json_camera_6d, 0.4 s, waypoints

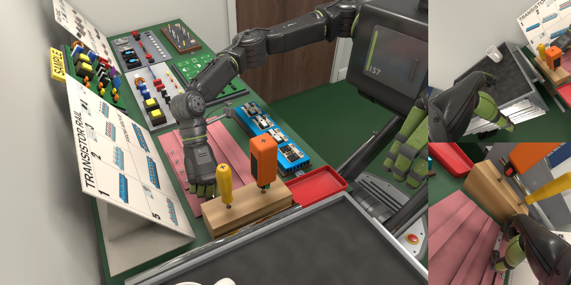R -16 128 779, -6 78 62, 40 59 -70, 31, tips 15 15 109, 16 77 110, 7 44 71, -10 40 63, -21 39 57. L 273 7 407, 10 73 68, 87 -40 30, 96, tips 15 12 123, 21 -106 124, 4 -106 125, -13 -107 122, -28 -104 102. Base. Camera 1431, -10 -73 -68
{"right": {"position": [-0.016, 0.128, 0.779], "rotation": [0.914, -0.208, 0.348, 0.401, 0.589, -0.702], "gripper": 0.031, "thumb": [0.015, 0.015, 0.109], "index": [0.016, 0.077, 0.110], "middle": [0.007, 0.044, 0.071], "ring": [-0.010, 0.040, 0.063], "little": [-0.021, 0.039, 0.057]}, "left": {"position": [0.273, 0.007, 0.407], "rotation": [-0.488, -0.558, 0.671, 0.867, -0.398, 0.300], "gripper": 0.096, "thumb": [0.015, 0.012, 0.123], "index": [0.021, -0.106, 0.124], "middle": [0.004, -0.106, 0.125], "ring": [-0.013, -0.107, 0.122], "little": [-0.028, -0.104, 0.102]}, "base": [0.000, 0.000, 0.000]}

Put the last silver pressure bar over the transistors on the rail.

{"right": {"position": [-0.015, 0.121, 0.772], "rotation": [0.913, -0.211, 0.350, 0.404, 0.593, -0.696], "gripper": 0.014, "thumb": [0.016, 0.020, 0.107], "index": [0.017, 0.074, 0.107], "middle": [0.007, 0.044, 0.066], "ring": [-0.010, 0.040, 0.059], "little": [-0.021, 0.040, 0.055]}, "left": {"position": [0.273, 0.008, 0.406], "rotation": [-0.488, -0.557, 0.672, 0.867, -0.398, 0.300], "gripper": 0.096, "thumb": [0.015, 0.012, 0.123], "index": [0.021, -0.106, 0.124], "middle": [0.004, -0.106, 0.125], "ring": [-0.013, -0.107, 0.122], "little": [-0.028, -0.104, 0.102]}, "base": [0.000, 0.000, 0.000]}
